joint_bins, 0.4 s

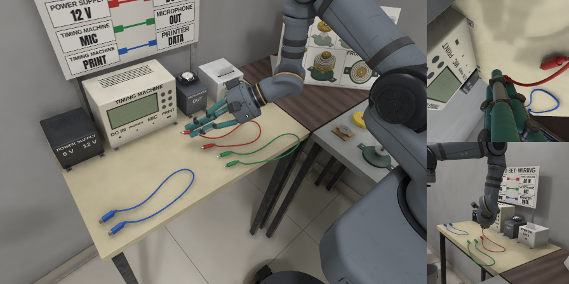R joints 20 -11 65 126 -42 -70 97, 593 116 63, 42 71 -57, -29 -50 -82, 15. Torso joints 842. Camera 138 429 633, 50 -44 -75, -59 -80 7

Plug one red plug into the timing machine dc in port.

86 138 129 169 227 73 133 20 128
